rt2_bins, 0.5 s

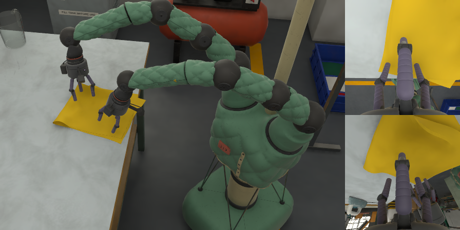R 562 -511 900, 8 26 -96, -97 -20 -13, 72. L 543 -350 859, 23 -24 -94, -28 -94 17, 72. Camera 1048 569 2027, -46 -50 -73, -77 64 4

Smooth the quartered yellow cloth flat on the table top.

0 128 128 128 128 128 128 76 128 128 120 128 128 128 75
